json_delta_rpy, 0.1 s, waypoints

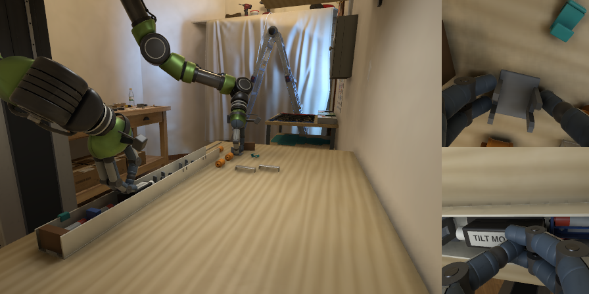R 415 -110 49, 0 30 -96, 0 -96 -30, 0, tips 0 0 142, 12 -1 144, -12 -1 144. L 483 408 20, -1 3 -100, 18 -98 -3, 41, tips 0 30 145, 12 -26 147, -12 -29 147. Base. Camera 781 -494 246, -37 90 -22, 93 38 0

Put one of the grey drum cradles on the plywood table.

{"right": {"position": {"x": -1.3, "y": 0.0, "z": -9.1}, "rotation": {"roll": -0.9, "pitch": 0.3, "yaw": 0.0}, "thumb": {"thumb_x": 0.0, "thumb_y": 18.0, "thumb_z": -10.5}, "index": {"index_x": 0.0, "index_y": -12.6, "index_z": -7.2}, "middle": {"middle_x": 0.0, "middle_y": -14.2, "middle_z": -7.6}}, "left": {"position": {"x": 0.7, "y": -0.7, "z": 22.1}, "grip": 0.47, "thumb": {"thumb_x": 0.0, "thumb_y": 10.0, "thumb_z": 0.0}, "index": {"index_x": 0.0, "index_y": -12.0, "index_z": -1.0}, "middle": {"middle_x": 0.0, "middle_y": -8.0, "middle_z": 0.0}}, "base": {"forward": -0.1, "left": -0.2, "turn_left": 0.0}}
